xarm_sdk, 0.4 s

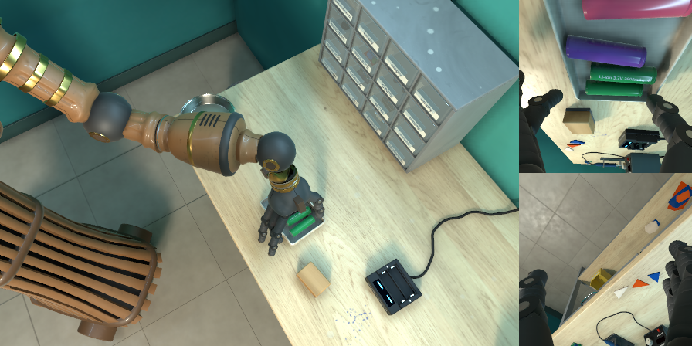R 699 -237 1115, 0 0 -100, 0 100 0, 126, tips 0 -75 145, 23 74 147, 0 74 147, -23 74 147. L 690 189 917, 31 -28 -91, 68 74 0, 93, tips 0 56 147, 23 -88 140, 0 -55 147, -23 -87 140. Camera 693 -71 1825, -13 37 -92, 97 26 -3
right.set_servo_cartesian([699.0, -237.2, 1114.8, -180.0, 0.1, 180.0])
right.set_gripper_position(850)
right.move_thumb(0.0, -75.3, 145.1)
right.move_index(23.0, 73.6, 146.7)
right.move_middle(0.0, 73.6, 146.7)
right.move_ring(-23.0, 73.6, 146.7)
left.set_servo_cartesian([689.8, 188.8, 917.1, 179.7, 24.9, 137.2])
left.set_gripper_position(625)
left.move_thumb(0.0, 55.7, 147.0)
left.move_index(23.0, -87.5, 140.1)
left.move_middle(0.0, -54.7, 147.1)
left.move_ring(-23.0, -87.4, 140.2)

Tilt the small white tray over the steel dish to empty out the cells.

right.set_servo_cartesian([699.5, -238.2, 1114.0, -180.0, 0.0, 179.9])
left.set_servo_cartesian([691.2, 187.3, 916.5, 179.7, 24.9, 137.2])
left.set_gripper_position(784)
left.move_thumb(0.0, 67.7, 145.0)
left.move_index(23.0, -101.7, 130.0)
left.move_middle(0.0, -65.7, 146.6)
left.move_ring(-23.0, -101.6, 130.1)
